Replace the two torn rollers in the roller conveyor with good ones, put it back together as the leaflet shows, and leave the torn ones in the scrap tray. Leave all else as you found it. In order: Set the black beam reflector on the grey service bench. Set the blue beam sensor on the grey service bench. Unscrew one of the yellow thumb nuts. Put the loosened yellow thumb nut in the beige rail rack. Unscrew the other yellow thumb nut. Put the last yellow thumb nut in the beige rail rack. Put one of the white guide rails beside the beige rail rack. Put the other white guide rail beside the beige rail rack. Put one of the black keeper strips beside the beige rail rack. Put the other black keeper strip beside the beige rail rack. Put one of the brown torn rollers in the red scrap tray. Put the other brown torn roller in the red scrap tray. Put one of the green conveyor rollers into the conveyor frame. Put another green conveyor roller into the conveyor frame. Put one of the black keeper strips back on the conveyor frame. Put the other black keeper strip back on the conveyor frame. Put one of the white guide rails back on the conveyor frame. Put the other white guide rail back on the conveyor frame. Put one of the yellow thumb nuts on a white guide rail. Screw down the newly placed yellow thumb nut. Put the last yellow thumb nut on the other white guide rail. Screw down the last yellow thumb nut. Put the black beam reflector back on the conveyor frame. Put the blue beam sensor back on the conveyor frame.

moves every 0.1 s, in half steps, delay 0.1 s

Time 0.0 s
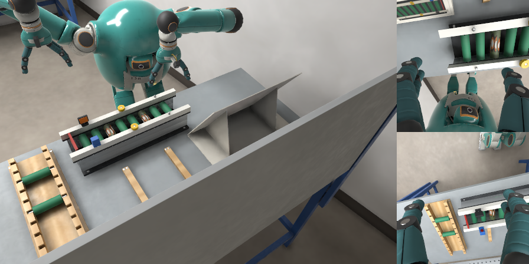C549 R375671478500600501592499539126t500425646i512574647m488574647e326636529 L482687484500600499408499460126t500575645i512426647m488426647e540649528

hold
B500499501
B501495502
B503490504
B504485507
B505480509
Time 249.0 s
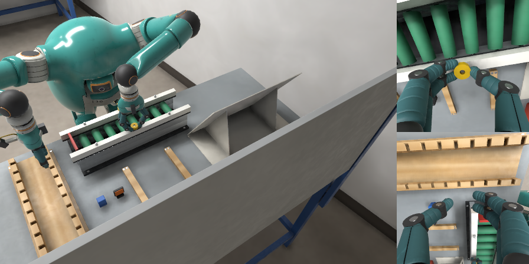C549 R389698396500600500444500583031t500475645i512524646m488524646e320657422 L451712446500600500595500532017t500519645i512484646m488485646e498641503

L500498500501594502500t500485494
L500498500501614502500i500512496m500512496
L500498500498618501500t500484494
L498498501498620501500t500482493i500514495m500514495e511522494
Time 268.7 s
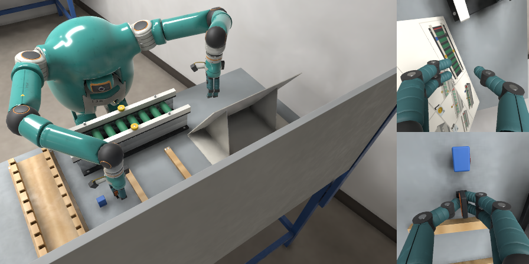C549 R442737391494599509445489583002t500490644i512509646m488510646e376675414 L522698483500600500483500599036t500527646i512474646m488474646e529662554

R497450503
R488426519
R477412536
R463412554e449444500 Le500500500
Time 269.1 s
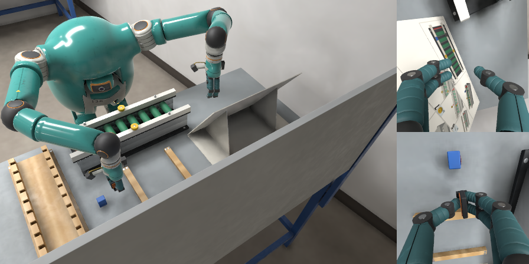C549 R441725394494599509445490583002t500490644i512509646m488510646e374670414 L523698483500600500483500599036t500527646i512474646m488474646e529662554

R454424571e439448501
R447438581e435456503
R443448587
R440456591
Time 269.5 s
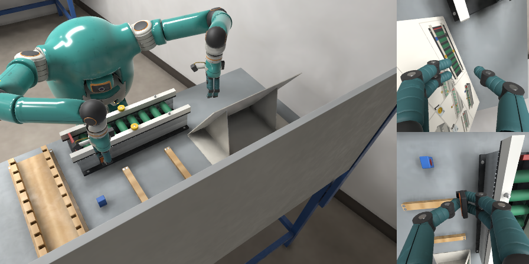C549 R430709410494600508445490583002t500490644i512509646m488510646e361659414 L523698483500600500483500599036t500527646i512474646m488474646e529662554

R439464595
R437472596
R437480596504500500500
R438488598
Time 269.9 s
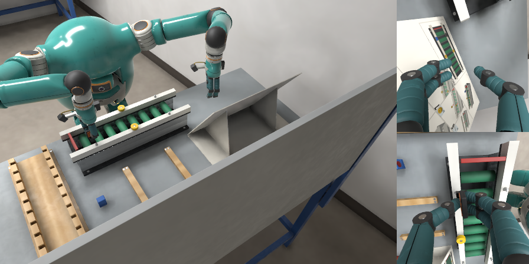C549 R415701433494600508445490583002t500490644i512509646m488510646e345653416 L523698483500600500483500599036t500527646i512474646m488474646e529662554

R440498592e456482514
R452514573
R467524550
R484518527
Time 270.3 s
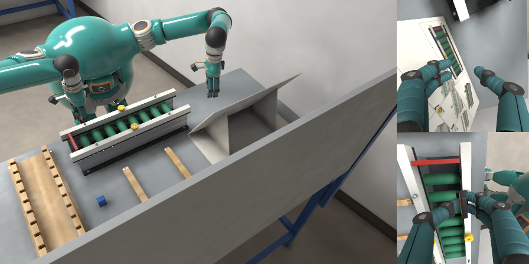C549 R404704449494599508445490583002t500490644i512509646m488510646e337651418 L522698483500600500483500599036t500527646i512474646m488474646e529662554

hold
hold
hold
R502512499500504500500
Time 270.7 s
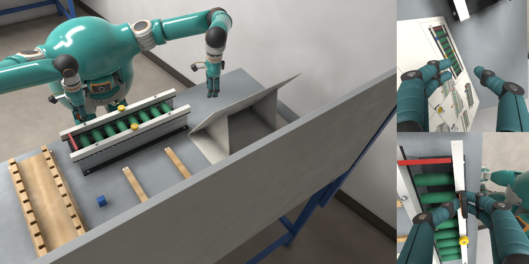C549 R403704450494599509445489583002t500490644i512509646m488510646e337651418 L523698483500600500483500599036t500527646i512474646m488474646e529662554

R504524499503508501500
R502528499
R502524499
R500514500
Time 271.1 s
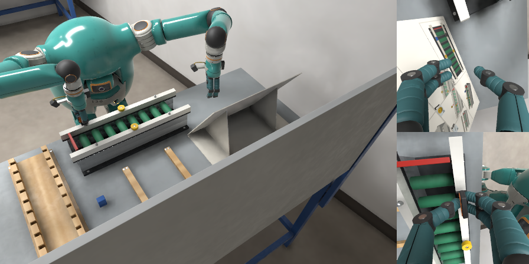C549 R404709450494599511448488584002t500490644i512509646m488510646e338653417 L523698483500600500483500599036t500527646i512474646m488474646e529662554

hold
hold
R500508500
R500514500
R500518500
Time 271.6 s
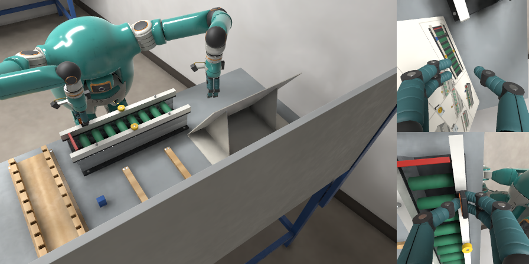C549 R404710450494599510448488584002t500490644i512509646m488510646e338653417 L522698483500600500483500599036t500527646i512474646m488474646e529662554

R500520500500500500500
hold
hold
R500510500
R500502500
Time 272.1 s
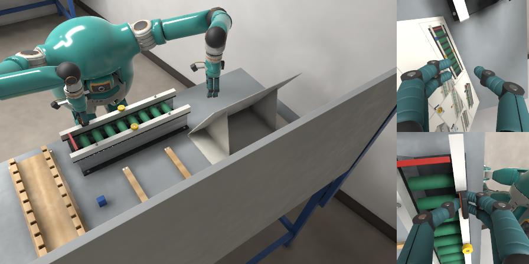C549 R404711450494599510448488584002t500490644i512509646m488510645e338654417 L522698483500600500483500599036t500527646i512474646m488474646e529662554

R500496500
R500492500
R500492500
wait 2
R500496500t500515493i500488495m500489495
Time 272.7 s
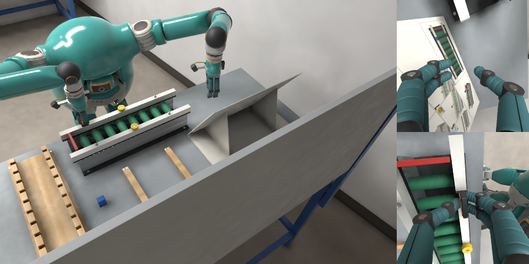C549 R404710450494599510448488584003t500489644i512510646m488511646e338654417 L523698483500600500483500599036t500527646i512474646m488474646e529662554

R500500500t500501500i500499500m500499500
Rt500499500i500501500m500501500
Rt500497500i500503500m500502500
R500502500t500497499i500503499m500503499
Rt500495500i500506500m500505500
hold
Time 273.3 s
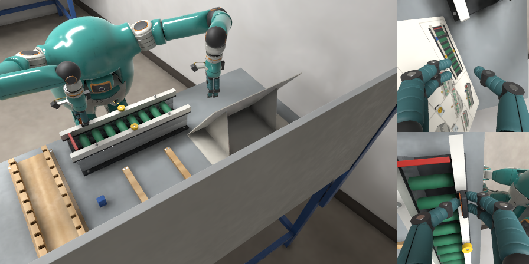C549 R404710450494599510448488584009t500486645i512512646m488513646e338654417 L523698483500600500483500599036t500527646i512474646m488474646e529662554

Rt500497501
R500498500t500498501
R500478500
R499456498t500495500i500505500m500505500
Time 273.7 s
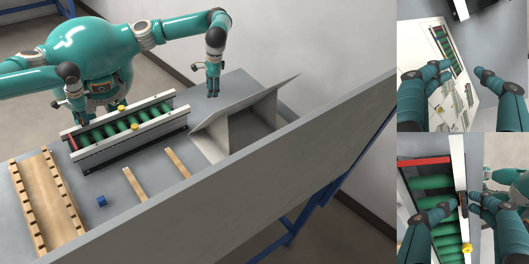C549 R404710450494599510448488584018t500482645i512517647m488517646e338654417 L522698483500600500483500599036t500527646i512474646m488474646e529662554

R502440495t500493500i500507500m500507501e498474511
R506436487
R514456463498500501500
R522488439m500502500
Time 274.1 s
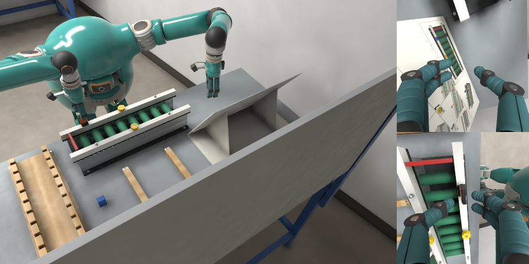C549 R404698449494599510448488584029t500476645i512523647m488523647e337649419 L522698483500600500483500599036t500527646i512474646m488474646e529662554

R530516419497498499500t500499500
R534534406
R537544403497498499500e520524486
R537548403495498498500
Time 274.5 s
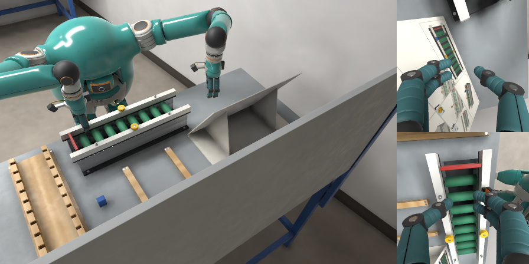C549 R411700432495599509447489584032t500475645i512524647m488524647e340653417 L522698483500600500483500599036t500527646i512474646m488474646e529662554

R535548406
R535550406495498498500
R535552406
R535554406495498498500
